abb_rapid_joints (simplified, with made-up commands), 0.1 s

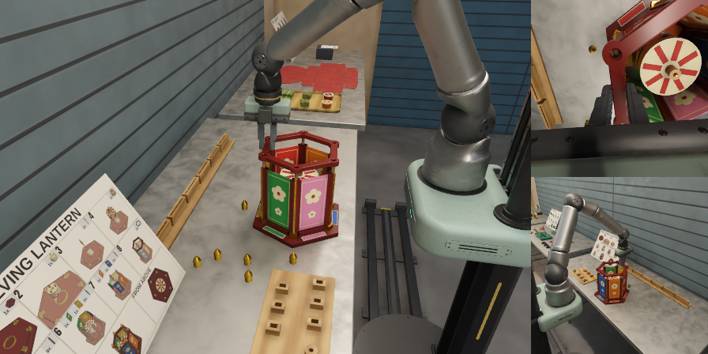R joints -36 28 -41 110 24 51 70, 513 28 1046, 1 1 -100, -100 -4 -1, 17. Torso joints 595. Base. Camera 323 952 1514, 18 -84 -52, -98 -20 0
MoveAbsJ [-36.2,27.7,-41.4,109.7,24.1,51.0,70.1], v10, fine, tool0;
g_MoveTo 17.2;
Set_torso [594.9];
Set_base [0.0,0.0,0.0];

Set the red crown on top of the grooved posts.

MoveAbsJ [-36.9,28.9,-42.5,110.0,25.7,50.6,68.8], v50, fine, tool0;
g_MoveTo 0.0;
Set_torso [594.0];
